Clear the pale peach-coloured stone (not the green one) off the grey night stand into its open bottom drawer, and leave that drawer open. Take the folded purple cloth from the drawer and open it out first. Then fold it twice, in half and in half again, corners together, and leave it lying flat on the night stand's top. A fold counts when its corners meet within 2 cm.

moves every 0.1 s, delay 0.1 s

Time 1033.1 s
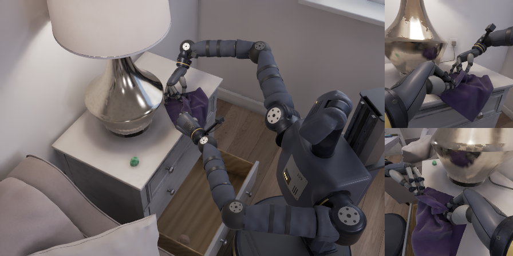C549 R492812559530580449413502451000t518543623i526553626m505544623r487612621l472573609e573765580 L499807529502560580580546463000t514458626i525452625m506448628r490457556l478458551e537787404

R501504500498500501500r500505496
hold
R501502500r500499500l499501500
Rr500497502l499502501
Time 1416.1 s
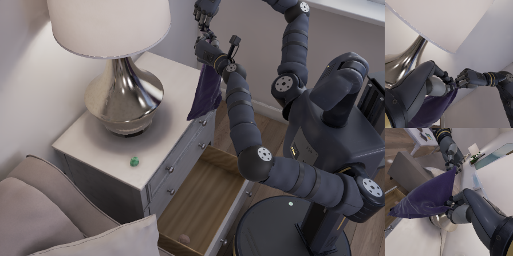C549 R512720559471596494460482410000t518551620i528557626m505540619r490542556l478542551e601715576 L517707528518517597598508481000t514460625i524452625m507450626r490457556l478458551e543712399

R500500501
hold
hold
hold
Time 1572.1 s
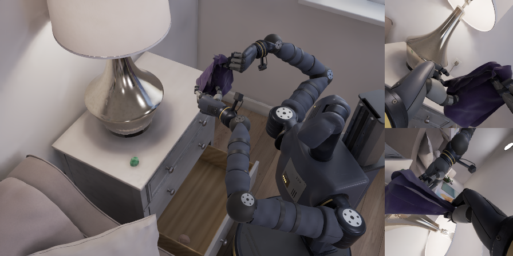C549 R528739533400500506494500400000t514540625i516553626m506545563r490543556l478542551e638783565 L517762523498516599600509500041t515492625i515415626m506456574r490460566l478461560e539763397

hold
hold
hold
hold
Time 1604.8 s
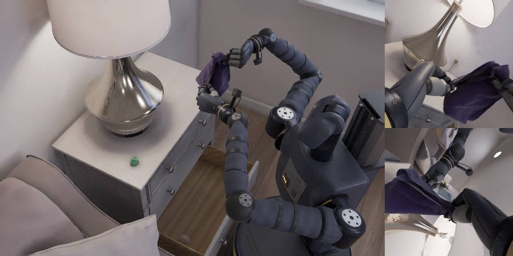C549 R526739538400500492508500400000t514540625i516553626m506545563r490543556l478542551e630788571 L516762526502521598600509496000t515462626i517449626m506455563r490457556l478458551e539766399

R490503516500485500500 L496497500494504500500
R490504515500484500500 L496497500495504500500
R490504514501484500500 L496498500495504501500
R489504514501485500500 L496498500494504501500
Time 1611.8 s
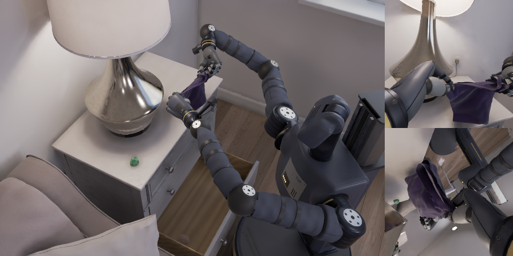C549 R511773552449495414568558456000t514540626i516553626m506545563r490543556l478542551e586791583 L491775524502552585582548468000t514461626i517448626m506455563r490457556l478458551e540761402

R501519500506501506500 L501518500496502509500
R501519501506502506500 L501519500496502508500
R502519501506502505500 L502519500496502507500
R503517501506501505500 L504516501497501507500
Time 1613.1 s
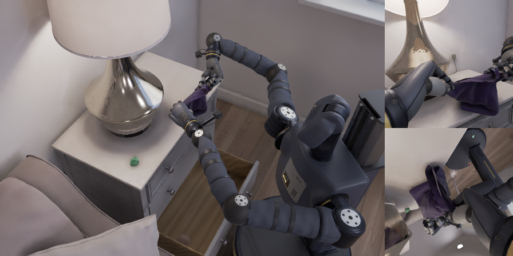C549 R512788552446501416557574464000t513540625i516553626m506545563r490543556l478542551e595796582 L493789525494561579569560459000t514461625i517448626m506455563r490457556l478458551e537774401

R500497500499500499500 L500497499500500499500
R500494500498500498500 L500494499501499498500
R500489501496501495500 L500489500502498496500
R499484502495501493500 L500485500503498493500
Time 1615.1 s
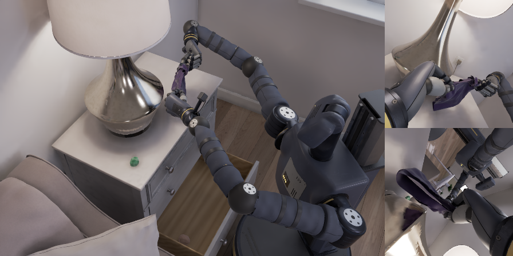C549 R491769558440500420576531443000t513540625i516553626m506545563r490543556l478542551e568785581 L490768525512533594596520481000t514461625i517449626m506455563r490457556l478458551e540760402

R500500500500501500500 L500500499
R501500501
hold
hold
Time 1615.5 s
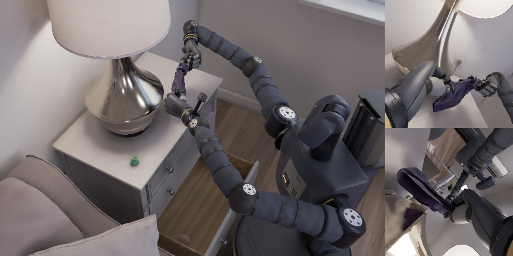C549 R491769558439500420576531442000t513540625i516553626m506545563r490543556l478542551e568785581 L490768525512533594596520481000t514461625i517449626m506455563r490457556l478458551e540761402

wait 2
R500502500 L500502499499500500500
R500505500501500501500 L500505499499500501500
R499509499502500502500 L500508499499500502500
R499513499503500503500 L499512499498500503500
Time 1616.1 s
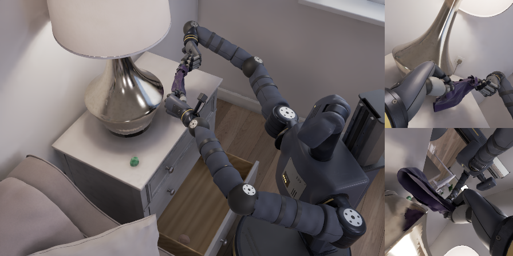C549 R491770558439500420575533443000t513540625i516553626m506545563r490543556l478542551e568785581 L490770525511534593596521481000t514461625i517449626m506455563r490457556l478458551e540761402

R499516500503500504500 L499515499498500504500
R499517500504500505500 L500517500498501505500
R500516500504500506500 L500516500497501505500
R502514501505499506500 L502514500497501505500
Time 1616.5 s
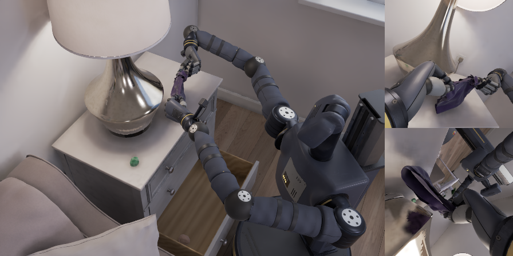C549 R491777558439500420573541445000t513540625i516553626m506545563r490543556l478542551e571786581 L489777525510538592594526479000t514461625i517449626m506455563r490457556l478458551e538768401

R506511503506499506500 L508512502497501506500
R510509504506498506500 L512510504497501506500
R515508506506497506500 L516508505497501506500
R518508507506497506500 L520507506497501507500
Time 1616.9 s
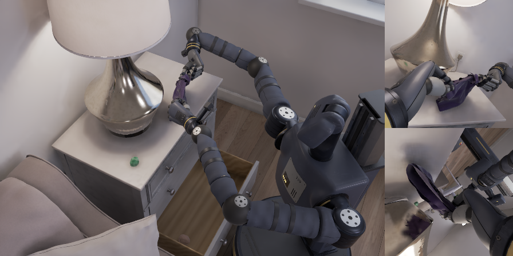C549 R494782559441501419570552450000t513540625i516553626m506545563r490543556l478542551e574786582 L493782526507543590591533476000t514461625i517448626m506455563r490457556l478458551e537774401

R518508506506498506500 L519508506497501507500e499509501
R516508505506499506500e515507501 L518509505496502506500e500503501
R515509504506499506500 L517509503496502506500e500503499
R514509503506499505500 L516509503496502506500e500505498
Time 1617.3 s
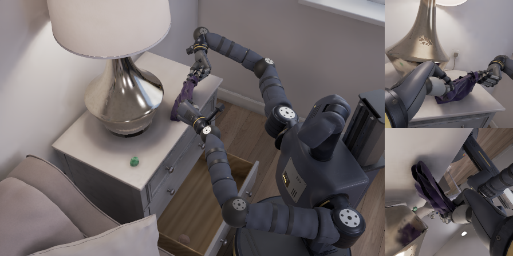C549 R502786561443503418566562457000t513540625i516553626m506545563r490543556l478542551e581788583 L501786528505549587587541472000t514461625i517448626m506455563r490457556l478458551e537778401

R514509502505499505500 L516510502496502506500e499507501
R515510502505499506500 L517510502496502507500e500504498
R514511502506499506500 L516511501496501507500
R513510502505499505500 L516511501496501506500
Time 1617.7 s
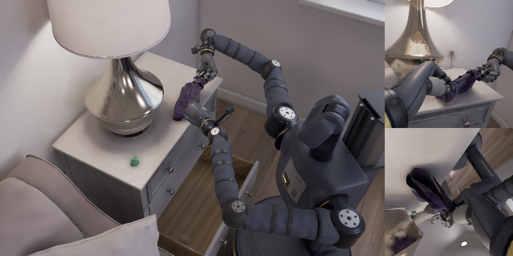C549 R508791562444505417560571464000t513540625i516553626m506545563r490543556l478542551e589791583 L508791529501554584582548468000t514461625i517448626m506455563r490457556l478458551e537781401

R513509501505500505500 L516510501496502506500
R513511501505500506500 L515511501496502506500
R513512501504500506500e522500497 L515512501496502506500
R512512501504501505500e523494497 L515512501496502506500
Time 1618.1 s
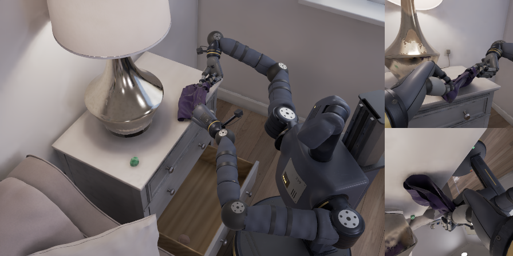C549 R514796563444506417554579469000t513540625i516553626m506545563r490543556l478542551e596794582 L515796530498559581576553463000t514461625i517448626m506455563r490457556l478458551e537783401

R512511501504501505500 L515512501497502506500
R512512501504500505500 L514513501497502506500
R512513501504500505500 L514514501497502505500
R512513500504501506500 L514513501496502505500
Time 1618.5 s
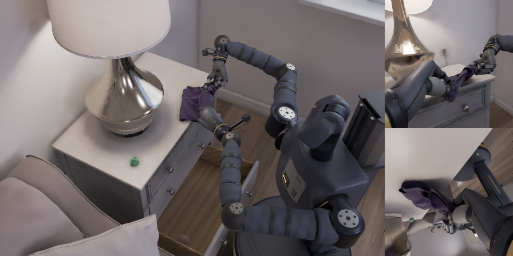C549 R519801563443507418547584474000t513540625i516553626m506545563r490543556l478542551e606794580 L521802530495563578570558458000t514461625i517448626m506455563r490457556l478458551e537785402

R511512500505501506500 L514513500496502506500e501515503
R510512500504501505500 L513513500497501506500e501521500
R508511500503501504500 L511512500498501505500e501517500
R507509500503500504500 L508509500498501504500e501512499
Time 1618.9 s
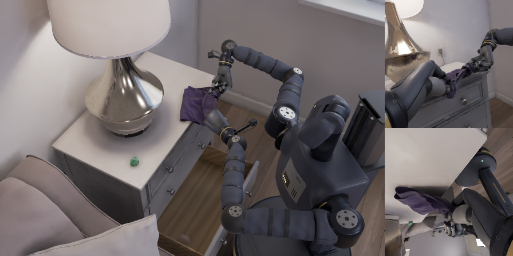C549 R523807563441507420539589478000t513540625i516553626m506545563r490543556l478542551e613798578 L527808531491566575564562454000t514461625i517448626m506455563r490457556l478458551e537791403

R505506500 L506506499498501502500e501510499
R503504500501500501500 L504504499498501501500e501508499
hold
hold
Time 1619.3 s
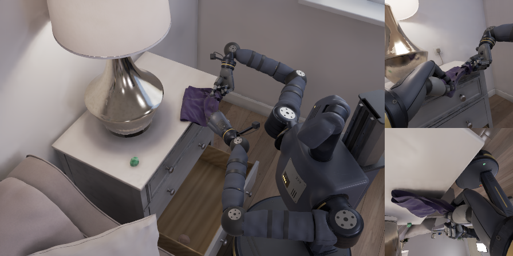C549 R525810563441507420536591481000t513540625i516553626m506545563r490543556l478542551e617800576 L529811531490567573561562451000t514461625i517448626m506455563r490457556l478458551e538796403

hold
hold
hold
hold
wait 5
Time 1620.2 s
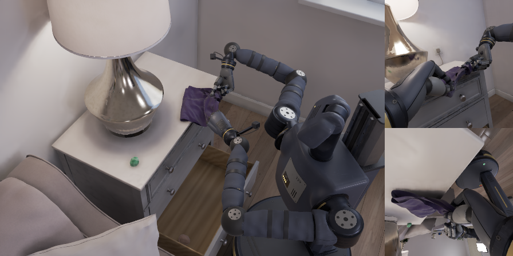C549 R525810563441507420537591481000t513540625i516553626m506545563r490543556l478542551e617800576 L529811531490568573561562451000t514461625i517448626m506455563r490457556l478458551e538796403

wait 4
L499500499
R499499500 L497500499500500501500
R498499499501500501500 L493499499
R497499499 L489497499
R496498498 L486497498
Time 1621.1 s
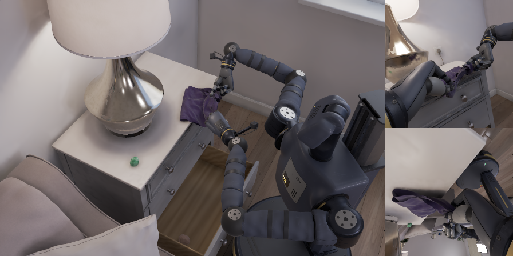C549 R524809563441507420536592481000t513540625i516553626m506545563r490543556l478542551e616800576 L527810530489567573561563451000t514461625i517448626m506455563r490457556l478458551e538796403

R495498498 L484497498500501501500
R495498498 L483497498
R495498497 L482497497
R495498497 L482498497
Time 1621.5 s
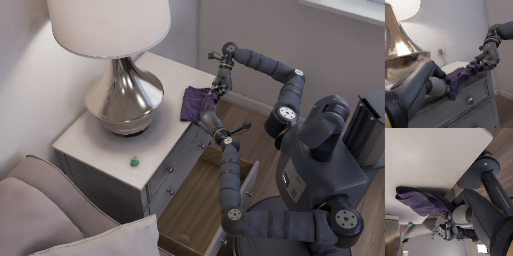C549 R522809562441507420536592482000t513540625i516553626m506545563r490543556l478542551e615799577 L519809530489567573560563451000t514461625i517448626m506455563r490457556l478458551e537794402

R495498497 L483499498
R495499497 L484499498e499493500
R495499497 L486499498500500501500e500494498
R495499497e496497501 L486500498e499496500
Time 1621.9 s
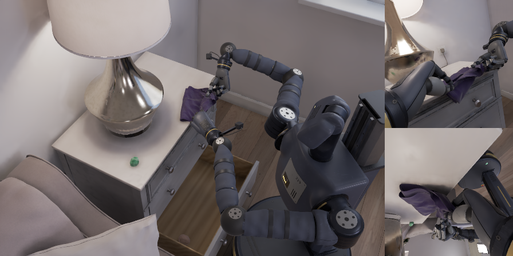C549 R520808561441507420536592482000t513540625i516553626m506545563r490543556l478542551e613799578 L512809529489567573560563450000t514461625i517448626m506455563r490457556l478458551e537792401

R495499495e494500502 L486500497
R494500495 L486501497
R494499495 L486499498500501501500
R496499495 L486499497
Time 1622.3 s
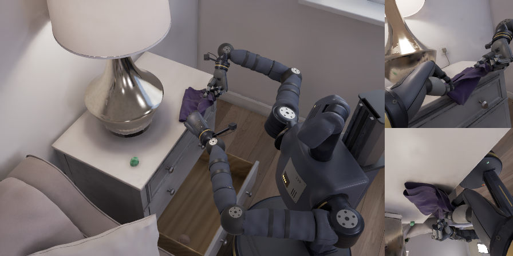C549 R517808559441507420536592482000t513540625i516553626m506545563r490543556l478542551e612798578 L506809528489567573559564450000t514461625i517448626m506455563r490457556l478458551e537790401

R495499495 L487499497
R495499495 L488500498
R496500496 L490500499
R498500498 L494500499
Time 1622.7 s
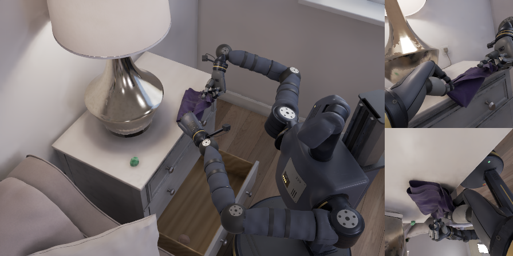C549 R515808557441507420536592482000t513540625i516553626m506545563r490543556l478542551e610798579 L500809527489567573558564450000t514461625i517448626m506455563r490457556l478458551e537789401

R499500499 L497500499
hold
R500500499
hold
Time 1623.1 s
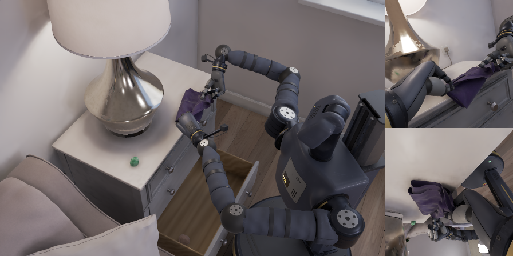C549 R515808556441507420536592482000t513540625i516553626m506545563r490543556l478542551e610798579 L499809527489567573558564450000t514461625i517448626m506455563r490457556l478458551e537788402

L500499500
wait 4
R501499501 L502500500
R502500501 L503500500
R504501502 L506500500500499500500
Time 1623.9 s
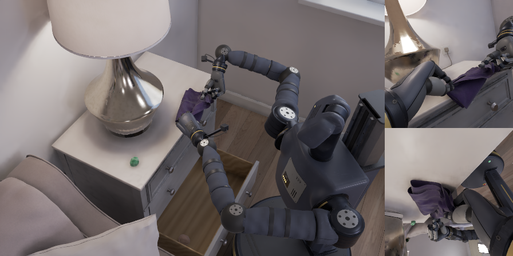C549 R515808556441507420536592482000t513540625i516553626m506545563r490543556l478542551e610798579 L499809527489567573558564450000t514461625i517448626m506455563r490457556l478458551e537788402

R506501503 L510501501500499499500
R509501504500499499500 L515501502
R512502505 L518501503500500499500
R514502506 L522502503
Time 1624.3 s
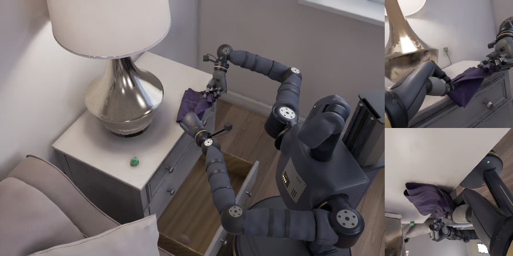C549 R517808557441507419537591482000t513540625i516553626m506545563r490543556l478542551e612798578 L503809528489567573559564451000t514461625i517448626m506455563r490457556l478458551e537790401

R515502507 L525502504e501508500
R515502507e510505495 L524502504500499499500e500505502
R513503507 L522502504e501506503
R510502505 L516502503e501506502
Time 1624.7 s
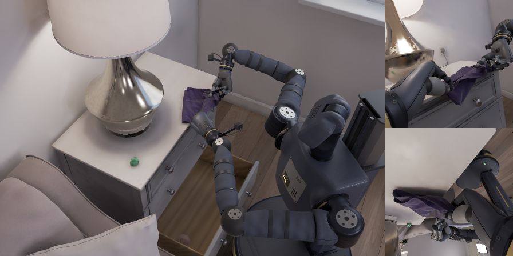C549 R524809560442507419537591482000t513540625i516553626m506545563r490543556l478542551e616799576 L513810529489567573560563451000t514461625i517448626m506455563r490457556l478458551e537793402

R506501503 L510500502e500501502
R503500501 L506500500
hold
R500500500
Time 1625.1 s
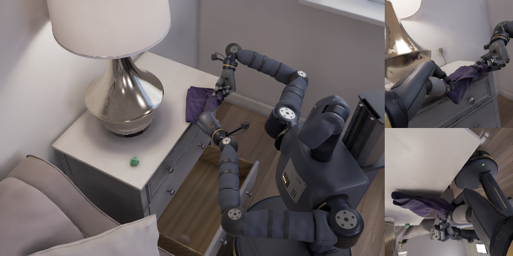C549 R527810562442507419537591482000t513540625i516553626m506545563r490543556l478542551e618800576 L519811530489568573561563451000t514461625i517448626m506455563r490457556l478458551e537795402

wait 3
Rt505529487 L500500500
Rt504519492i503482492m500499503r500499502l500499501
Rt502499497i500501498m500498507r500499503l501499503 L500500500
Rt501485499i497516500m500499507r500498508l501498507
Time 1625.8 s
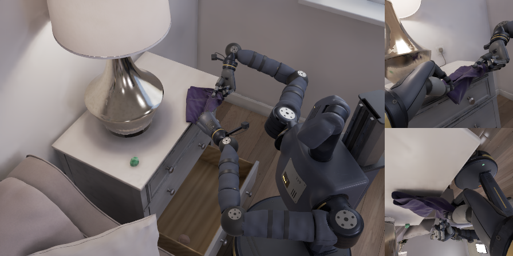C549 R527810562442507419537591482000t514540625i518553626m506545563r490543556l478541551e618800576 L519811530489568573561563451000t514461625i517448626m506455563r490457556l478458551e537794402

Rt501483499i496518499m500500506r500498507l500499505
Rt501484501i497516500m500500503
Rt500494500i499505499m500500502r500500502l500500502
Rt500499500m500500502r500500502l501499502
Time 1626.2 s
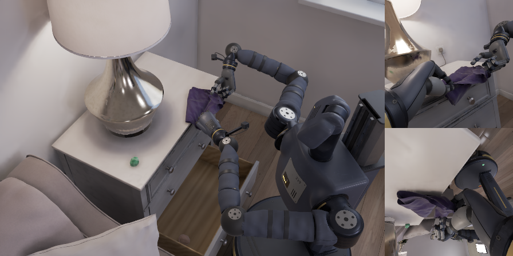C549 R527810562442507419537591482017t515524624i515570625m507544571r490540564l478540557e618800576 L518811530489568573561563451000t514461625i517448626m506455563r490457556l478458551e537794402

Ri500499500m500500502l501500502
Rm500500502
hold
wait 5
R506499496
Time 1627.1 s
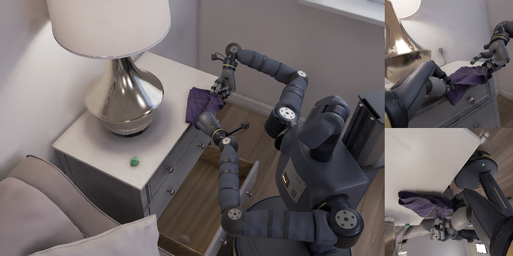C549 R527810562442507419537591482019t515523624i515571625m507543574r490540566l479539560e618800576 L518811530489568573561563451000t514461625i517448626m506455563r490457556l478458551e537794402

R513499493
R516499492
R516499491
R517499490
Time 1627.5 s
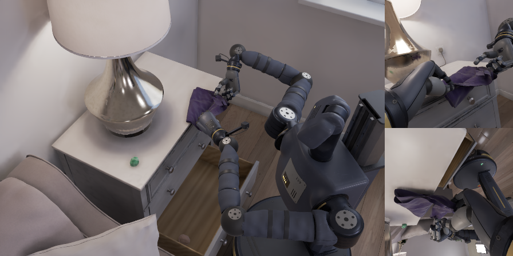C549 R532810559441507419537591482019t515523624i515571625m507543574r490540566l479539560e623801573 L519811530489568573561563451000t514461625i517448626m506455563r490457556l478458551e537794402

R519498490
R521496488
R523495487e519505486
R519495490e511515488
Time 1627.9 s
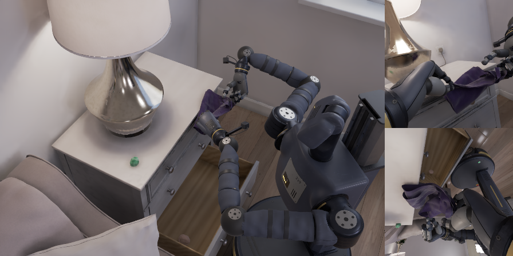C549 R541809554441508419537591482019t515523624i515571625m507543574r490540566l479539560e631801569 L518811530489568573561563451000t514461625i517448626m506455563r490457556l478458551e537794402

R513497493e495537491
R509498495e479555492
R505499497e481539495
Re492513499
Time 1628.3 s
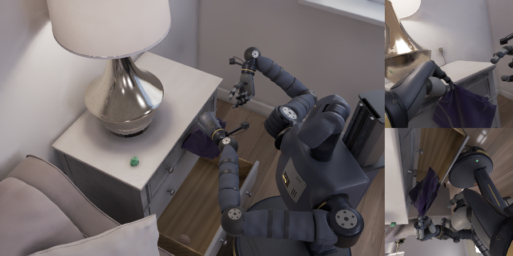C549 R546807551441507419536591482019t515523624i515571625m507543574r490540566l479539560e629816564 L518811530489568573561563451000t514461625i517448626m506455563r490457556l478458551e537794402

hold
hold
hold
hold
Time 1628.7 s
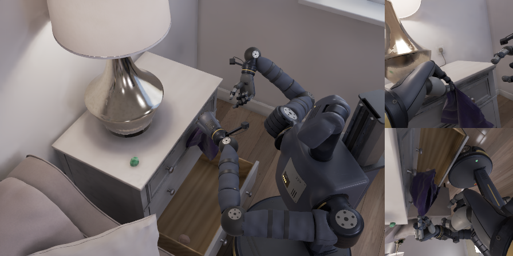C549 R547807551442507419537591482019t515523624i515571625m507543574r490540566l479539560e627820564 L518811530489568573561563451000t514461625i517448626m506455563r490457556l478458551e537794402

hold
hold
hold
hold
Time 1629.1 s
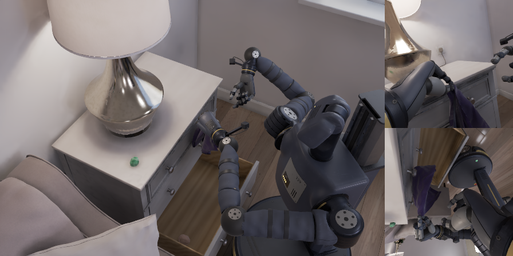C549 R547807551442507419537591482019t515523624i515571625m507543574r490540566l479539560e627820564 L518811530489568573561563451000t514461625i517448626m506455563r490457556l478458551e537794402

hold
hold
hold
hold
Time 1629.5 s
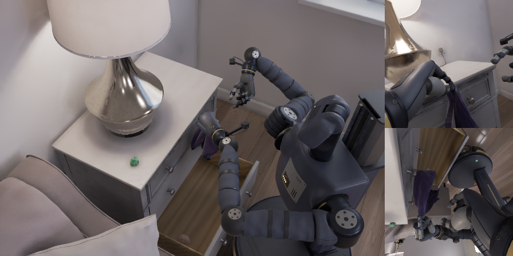C549 R547807551442507419537591482019t515523624i515571625m507543574r490540566l479539560e627820564 L518811530489568573561563451000t514461625i517448626m506455563r490457556l478458551e537794402

hold
hold
hold
hold
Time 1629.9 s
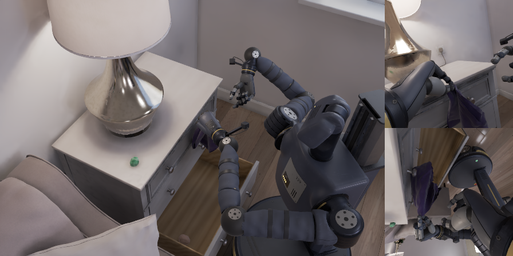C549 R547807551442507419537591482019t515523624i515571625m507543574r490540566l479539560e627820564 L518811530489568573561563451000t514461625i517448626m506455563r490457556l478458551e537794402

hold
hold
hold
hold
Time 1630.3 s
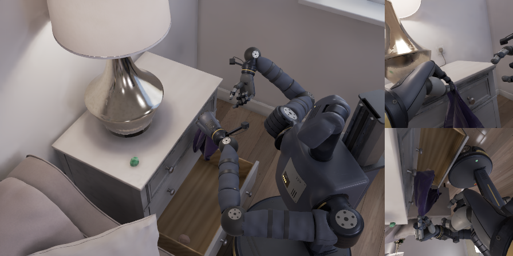C549 R547807551442507419537591482019t515523624i515571625m507543574r490540566l479539560e627820564 L518811530489568573561563451000t514461625i517448626m506455563r490457556l478458551e537794402

hold
hold
hold
hold
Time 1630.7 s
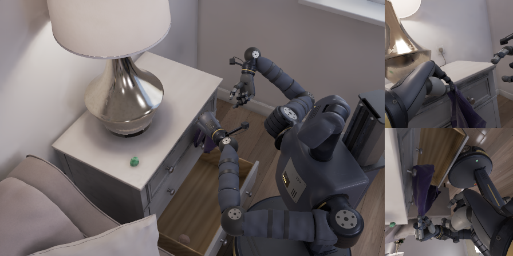C549 R547807551442507419537591482019t515523624i515571625m507543574r490540566l479539560e627820564 L518811530489568573561563451000t514461625i517448626m506455563r490457556l478458551e537794402

hold
hold
hold
hold
